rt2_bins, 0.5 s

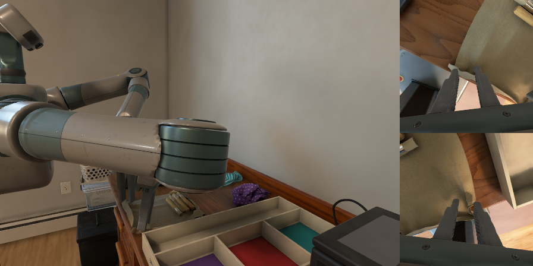R 353 -256 31, -17 3 -98, -58 -81 8, 30. L 348 -80 35, 0 -7 -100, 57 -82 6, 31. Base. Camera 158 -876 423, 52 84 -18, 85 -52 2

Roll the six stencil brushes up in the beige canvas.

0 127 127 140 129 130 132 195 126 129 139 128 128 124 194 128 128 128
